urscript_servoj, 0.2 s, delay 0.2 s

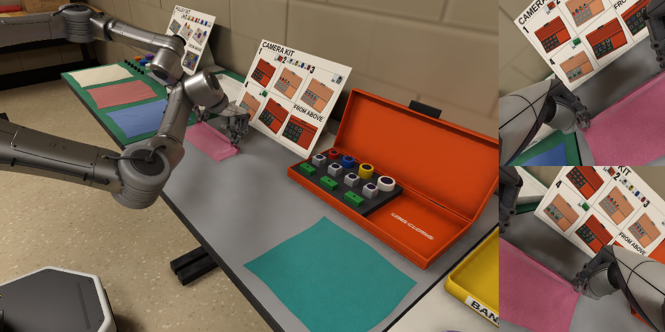R joints 55 29 -50 86 32 -76 52, 772 -101 45, 0 0 -100, 100 10 0, 0, tips 18 47 134, 27 55 136, 7 53 134, -11 47 60. L joints 81 39 -82 74 -123 62 -112, 753 97 45, -1 1 -100, -99 -10 1, 0, tips 17 -43 135, 25 -56 136, 7 -53 135, -11 -46 60. Torso joints 622. Base. Camera 306 -941 585, 44 70 -56, 85 -53 0
servoj([0.9623, 0.5095, -0.8738, 1.5049, 0.5569, -1.3204, 0.9035]) # right
rq_move(255) # right
set_thumb([0.018, 0.047, 0.134]) # right
set_index([0.027, 0.055, 0.136]) # right
set_middle([0.007, 0.053, 0.134]) # right
set_ring([-0.011, 0.047, 0.060]) # right
servoj([1.4178, 0.6837, -1.4280, 1.2919, -2.1516, 1.0782, -1.9481]) # left
rq_move(255) # left
set_thumb([0.017, -0.043, 0.135]) # left
set_index([0.025, -0.056, 0.136]) # left
set_middle([0.007, -0.053, 0.135]) # left
set_ring([-0.011, -0.046, 0.060]) # left
set_torso([0.622])
set_base([0.000, 0.000, 0.0000])

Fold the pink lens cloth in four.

servoj([0.9793, 0.4695, -0.8875, 1.3832, 0.5495, -1.2409, 0.8728]) # right
set_thumb([0.023, 0.085, 0.112]) # right
set_index([0.019, 0.032, 0.125]) # right
set_middle([0.005, 0.037, 0.124]) # right
set_ring([-0.011, 0.046, 0.060]) # right
servoj([1.3948, 0.6440, -1.4275, 1.1828, -2.1501, 1.0205, -2.0045]) # left
rq_move(254) # left
set_thumb([0.023, -0.086, 0.111]) # left
set_index([0.020, -0.035, 0.126]) # left
set_middle([0.004, -0.034, 0.123]) # left
